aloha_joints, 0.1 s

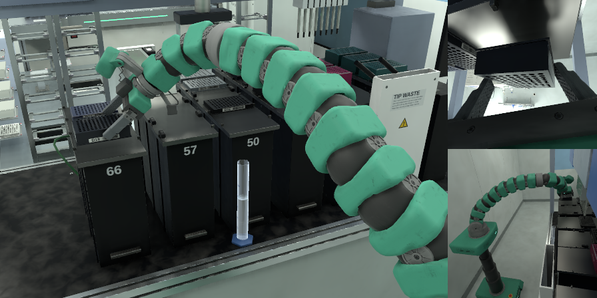R joints -28 19 10 8 32 22 -83, 759 360 1276, 26 69 -67, -97 17 -20, 90. Torso joints 479. Camera -265 480 1697, 83 -34 -45, -38 -92 -1
[-0.497, 0.327, 0.179, 0.141, 0.555, 0.388, -1.450, 0.81, 0.479]

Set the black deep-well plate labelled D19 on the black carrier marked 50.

[-0.493, 0.310, 0.174, 0.156, 0.542, 0.384, -1.443, 0.71, 0.479]
